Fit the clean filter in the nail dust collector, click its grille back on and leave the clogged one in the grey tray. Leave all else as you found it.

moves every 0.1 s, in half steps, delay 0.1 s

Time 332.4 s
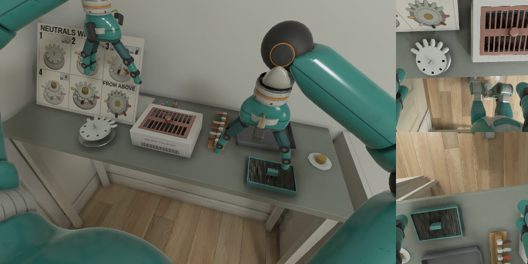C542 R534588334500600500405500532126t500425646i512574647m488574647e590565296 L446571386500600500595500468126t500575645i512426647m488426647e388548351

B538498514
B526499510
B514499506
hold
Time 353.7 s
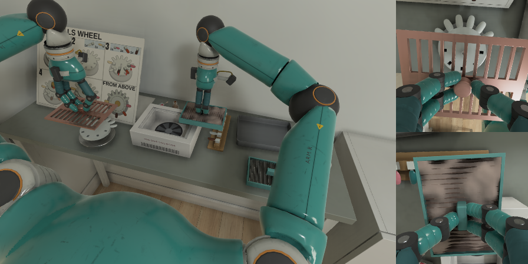C542 R512602391500600500479500402006t500488645i512512646m488512646e564564342 L419596378500600499597500476011t500518645i512491646m488489646e358569349

R581498503
R579498504
R579498504499498499500e538504476
R578500502e537504475
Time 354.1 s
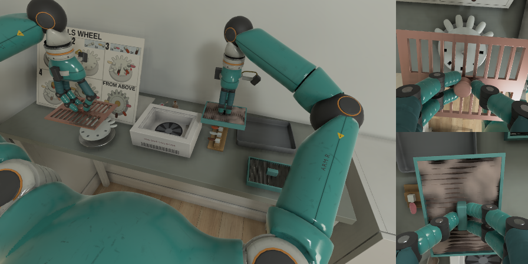C542 R529602391500600500479500402006t500488645i512512646m488512646e575566337 L419596378500600499597500476011t500518645i512491646m488489646e358569349

R578500502e534496472
R576500504501498499500e531490469
R576498504e528492472
R575502505e525502477
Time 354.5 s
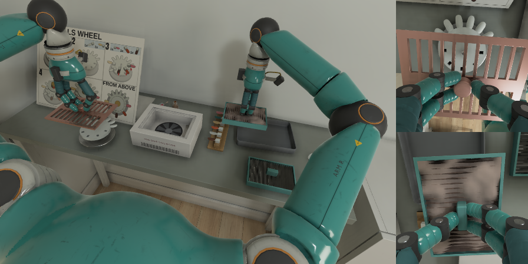C542 R546602392501600500481500402006t500488645i512512646m488512646e582565331 L419596378500600499597500476011t500518645i512491646m488489646e358569349

R572506505e522506483
R563514505500498500500
R552524504
R535536503
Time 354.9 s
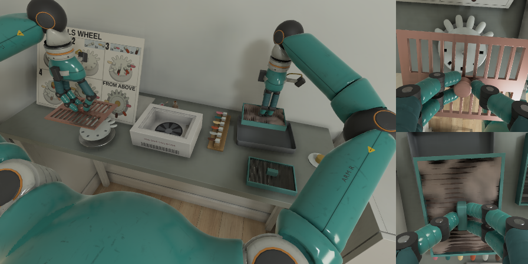C542 R561603393500600500482500402006t500488645i512512646m488512646e588566327 L419596378500600499597500476011t500518645i512491646m488489646e358569349

R518546502
R508546500499498499500
R503540500
R500534500
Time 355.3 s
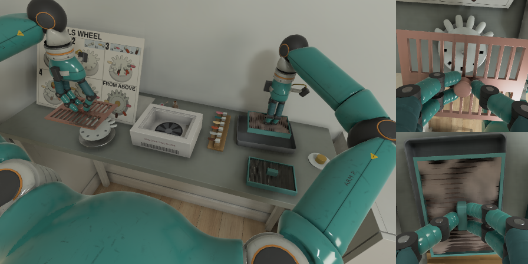C542 R566612394501600500483500401006t500488645i512512646m488512646e591571326 L419596378500600499597500476011t500518645i512491646m488489646e358569349

R499528499
R499518499501498501500
R500510500
hold
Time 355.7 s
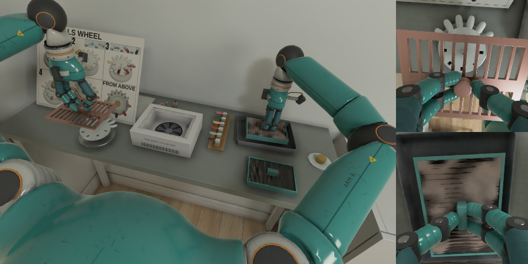C542 R566618394501600500484500401006t500488645i512512646m488512646e592574325 L419596378500600499597500476011t500518645i512491646m488489646e358569349

hold
R500500500
Rt500519490
hold
R500502500
R500504500
R500506500
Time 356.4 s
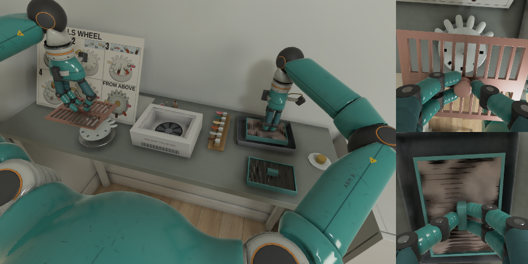C542 R566619394500600500484500401006t500488645i512512646m488512646e593574325 L419596378500600499597500476011t500518645i512491646m488489646e358569349

R500506500e499492499
R500506500e499492499
R500504500
R500504500
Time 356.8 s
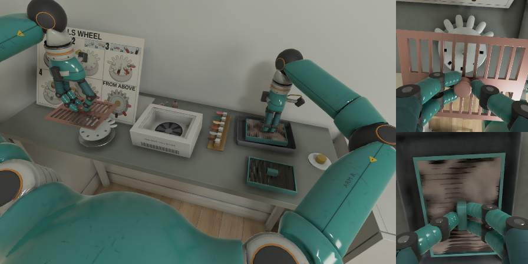C542 R566621394500600500484500401006t500488645i512512646m488512646e593573325 L419596378500600499597500476011t500518645i512491646m488489646e358569349

R500504500
R500506500
R500506500
R500504500
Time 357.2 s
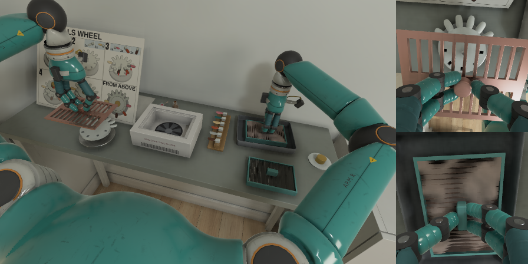C542 R566622394500600500484500401006t500488645i512512646m488512646e593574325 L419596378500600499597500476011t500518645i512491646m488489646e358569349

R500504500
R500506500
R500506500
R500506500
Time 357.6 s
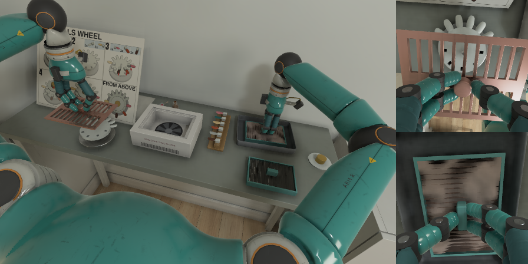C542 R566623394500600500484500401006t500488645i512512646m488512646e593574325 L419596378500600499597500476011t500518645i512491646m488489646e358569349

hold
R500500500
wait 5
Rt500513495i500489496m500489496
Rt500503499i500497499m500497499
Rt500499500i500501500m500501500
Rt500498500i500502500m500502500
Rt500497500i500503500m500503500 Lt500480491m500520490
Rt500495500i500505500m500505500
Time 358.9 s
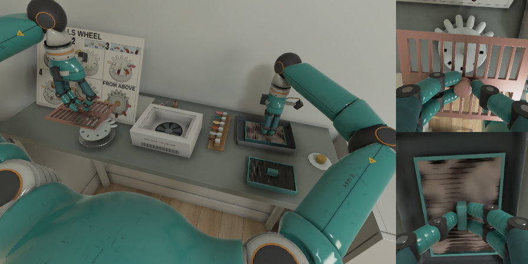C542 R566623394500600500484500401010t500486645i512514646m488514646e593575325 L419596378500600499597500476011t500518645i512491646m488489646e358569349

Rt500492500i500507500m500508500
Rt500491500m500506500
Rt500492500
Rm500502500
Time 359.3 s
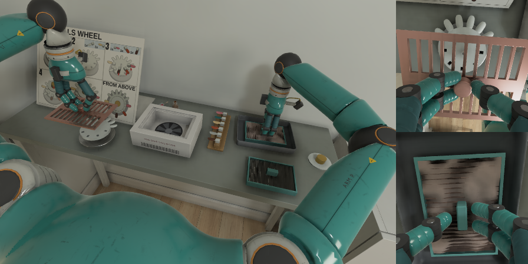C542 R566623394500600500484500401025t500478645i512520646m488520646e593575325 L419596378500600499597500476011t500518645i512491646m488489646e358569349

Rt500499501
Rt500504500i500498500m500498500
Rt500510497i500493498m500493498
Rt500515495i500489497m500489497
Rt500499501i500503501m500502501
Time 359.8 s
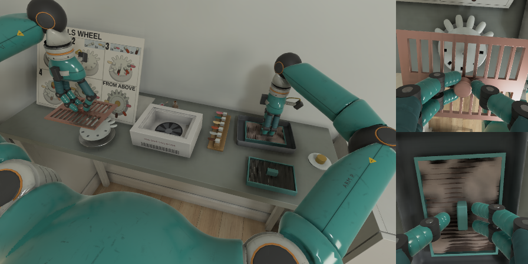C542 R566623394500600500484500401022t500479645i512518646m488519646e593575325 L419596378500600499597500476011t500518645i512491646m488489646e358569349

R500498500m500506502
R500494500t500492503
R500488500t500497501
R500480500500502500500
